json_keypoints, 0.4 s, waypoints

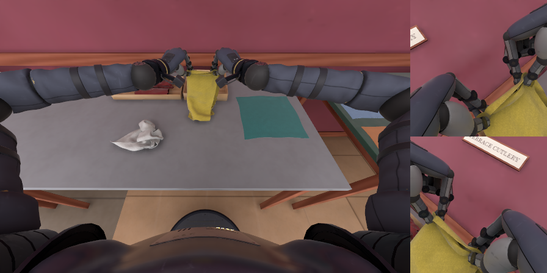R 658 -38 234, 58 33 -74, 67 32 67, 0, tips 15 35 125, 24 49 125, 6 49 124, -10 43 56, -22 41 51. L 659 64 233, 58 -33 -75, -67 32 -66, 1, tips 16 -34 125, 25 -50 126, 7 -49 126, -10 -43 56, -22 -42 51. Base. Head 0 54. Camera 123 0 523, 58 0 -81, 0 -100 0
{"right": {"points": [588.7, -76.9, 323.6, 651.8, -40.8, 227.5, 665.2, -34.4, 240.9], "thumb": [15.1, 35.5, 125.2], "index": [23.7, 49.0, 125.3], "middle": [5.7, 48.9, 124.2], "ring": [-10.1, 43.2, 56.0], "little": [-21.7, 41.5, 51.1]}, "left": {"points": [589.8, 103.7, 323.1, 652.1, 67.9, 226.4, 666.3, 61.0, 240.4], "thumb": [16.0, -33.7, 125.2], "index": [25.2, -50.3, 125.8], "middle": [7.1, -49.5, 126.1], "ring": [-10.1, -43.2, 55.5], "little": [-22.0, -41.8, 50.5]}, "base": [0.0, 0.0, 0.000], "head": [-0.001, 0.949]}

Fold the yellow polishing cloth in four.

{"right": {"points": [614.4, -77.1, 306.8, 677.4, -41.0, 210.8, 690.9, -34.6, 224.1], "thumb": [16.3, 49.6, 120.4], "index": [22.3, 43.9, 123.0], "middle": [5.5, 45.6, 122.5], "ring": [-10.0, 42.8, 55.9], "little": [-21.1, 40.6, 51.8]}, "left": {"points": [615.1, 104.9, 306.4, 677.9, 69.0, 210.1, 691.3, 62.5, 223.3], "thumb": [16.5, -48.7, 120.5], "index": [22.4, -43.2, 123.6], "middle": [5.9, -43.3, 122.6], "ring": [-10.2, -43.5, 55.4], "little": [-21.6, -41.8, 50.4]}}
